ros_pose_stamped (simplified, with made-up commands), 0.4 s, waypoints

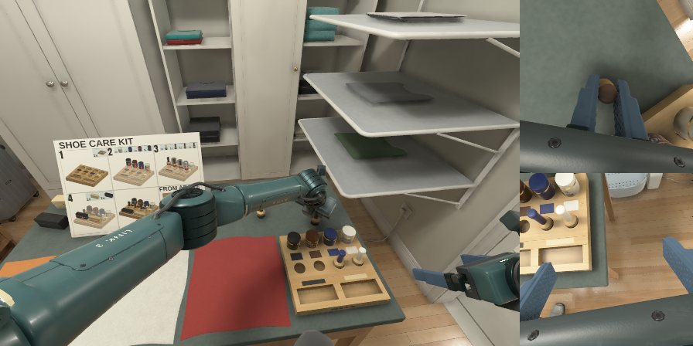R 422 -293 1015, 55 27 -79, 45 -89 0, 110. L 633 -60 894, 42 -21 -88, -44 -90 0, 17. Base. Head 12 38. Camera 114 18 1437, 77 16 -62, 21 -98 0
right_pose: {position: {x: 0.4221, y: -0.2935, z: 1.0146}, orientation: {x: -0.920, y: -0.217, z: -0.316, w: 0.075}}
right_gripper: {position: 0.1100}
left_pose: {position: {x: 0.6332, y: -0.0601, z: 0.8940}, orientation: {x: 0.945, y: -0.219, z: 0.236, w: 0.055}}
left_gripper: {position: 0.0165}
base: {forward: 0.0000, left: 0.0000, turn_left: 0.000}
head: {pan: 0.209, tilt: 0.663}

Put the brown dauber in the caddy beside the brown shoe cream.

right_pose: {position: {x: 0.4220, y: -0.2936, z: 1.0148}, orientation: {x: -0.920, y: -0.217, z: -0.316, w: 0.075}}
left_pose: {position: {x: 0.6342, y: -0.0599, z: 0.9030}, orientation: {x: 0.945, y: -0.218, z: 0.237, w: 0.055}}
left_gripper: {position: 0.0095}
base: {forward: 0.0002, left: 0.0001, turn_left: 0.000}
